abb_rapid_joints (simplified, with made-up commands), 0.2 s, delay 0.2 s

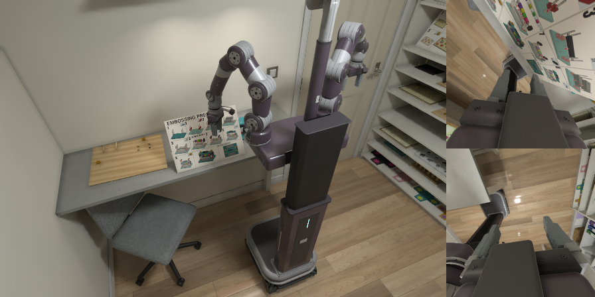R joints 59 0 21 105 0 53 -59, 228 -471 328, 0 0 -100, 0 -100 0, 94. L joints 35 -5 33 125 0 27 10, 263 328 225, 0 0 -100, 71 -70 0, 46. Torso joints 907. Base. Camera -867 652 1094, 73 -23 -65, -34 -94 -5
T_ROB_R: MoveAbsJ [58.9,-0.5,21.4,105.5,-0.2,53.3,-58.9], v10, fine, tool0;
T_ROB_R: g_MoveTo 93.7;
T_ROB_L: MoveAbsJ [34.8,-4.8,32.7,124.7,0.4,27.3,10.0], v10, fine, tool0;
T_ROB_L: g_MoveTo 46.2;
Set_torso [907.3];
Set_base [0.0,0.0,0.0];

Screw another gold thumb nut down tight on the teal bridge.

T_ROB_L: MoveAbsJ [34.9,-4.8,32.7,124.7,0.5,27.3,10.0], v400, fine, tool0;
Set_base [12.3,126.3,0.1];
